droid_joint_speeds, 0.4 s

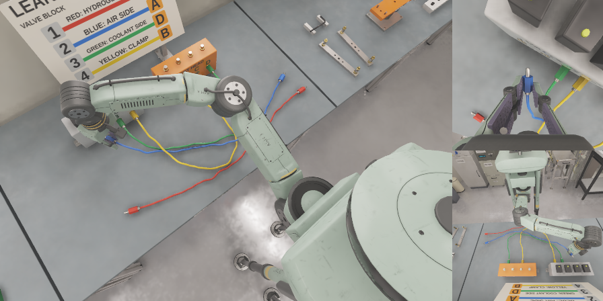R joints 8 110 -88 72 108 -98 38, 745 298 86, 1 0 -100, 46 -89 0, 17. Torso joints 581. Base. Camera 313 264 902, 22 -26 -94, -63 -78 7

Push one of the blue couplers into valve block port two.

[-0.01, 0.01, -0.11, -0.03, 0.04, 0.08, 0.70, 1.00, -0.004, 0.000, 0.000, 0.000]
